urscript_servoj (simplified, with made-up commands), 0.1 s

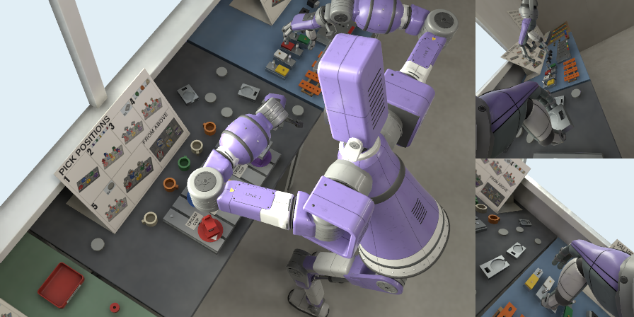R joints 115 97 -84 119 83 -55 15, 442 -389 183, 1 1 -100, 98 18 1, 63, tips 15 7 125, 23 86 125, 6 86 125, -10 40 66. L joints 112 20 -90 121 60 -61 39, 371 -119 135, 0 0 -100, -37 93 0, 44, tips 15 -17 124, 23 -76 125, 6 -76 125, -10 -42 56. Torso joints 395. Base. Camera 32 742 1623, 22 -40 -89, -85 -52 2
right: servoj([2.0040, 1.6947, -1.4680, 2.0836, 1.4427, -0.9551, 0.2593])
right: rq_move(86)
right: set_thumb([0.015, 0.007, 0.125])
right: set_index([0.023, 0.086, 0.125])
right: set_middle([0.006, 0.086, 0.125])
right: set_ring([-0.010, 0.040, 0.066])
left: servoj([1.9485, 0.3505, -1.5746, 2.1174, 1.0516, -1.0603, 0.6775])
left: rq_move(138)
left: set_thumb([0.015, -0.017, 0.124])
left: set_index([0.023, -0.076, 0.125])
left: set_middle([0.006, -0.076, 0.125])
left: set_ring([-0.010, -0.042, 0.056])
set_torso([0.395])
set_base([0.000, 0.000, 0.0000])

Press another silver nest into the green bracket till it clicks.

right: servoj([2.0008, 1.6938, -1.4713, 2.0838, 1.4387, -0.9520, 0.2613])
right: rq_move(87)
right: set_thumb([0.015, 0.008, 0.125])
left: servoj([1.9334, 0.4796, -1.5667, 2.2017, 0.9322, -1.1637, 0.9113])
left: rq_move(177)
left: set_thumb([0.018, -0.051, 0.114])
left: set_index([0.022, -0.058, 0.121])
left: set_middle([0.006, -0.059, 0.120])
set_torso([0.396])
